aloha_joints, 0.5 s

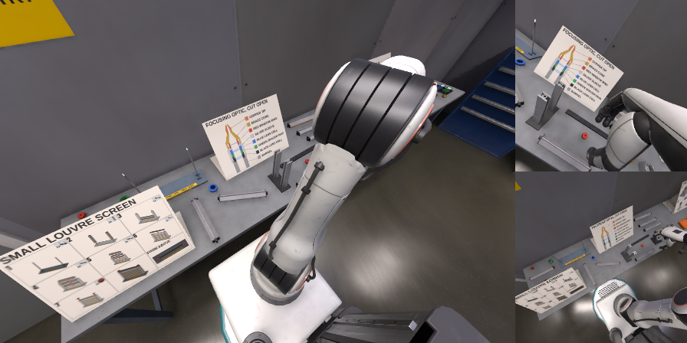R joints 74 10 105 22 71 -114, 326 -451 248, 0 0 -100, 100 0 0, 57, tips 22 26 177, 34 104 178, 9 105 178, -14 57 94, -30 56 84. Torso joints 538. Base. Head -34 52. Camera 3 112 778, 51 -34 -79, -56 -83 0
[1.296, 0.177, 1.837, 0.383, 1.240, -1.987, 0.42, 0.022, 0.026, 0.177, 0.034, 0.104, 0.178, 0.009, 0.105, 0.178, -0.014, 0.057, 0.094, -0.030, 0.056, 0.084, 0.538, 0.000, 0.000, 0.000, -0.592, 0.907]

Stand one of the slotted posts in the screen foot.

[1.233, 0.026, 2.022, 0.424, 1.168, -1.939, 0.30, 0.022, 0.037, 0.176, 0.034, 0.097, 0.177, 0.009, 0.097, 0.177, -0.014, 0.057, 0.092, -0.030, 0.056, 0.084, 0.538, 0.000, 0.000, 0.000, -0.592, 0.907]
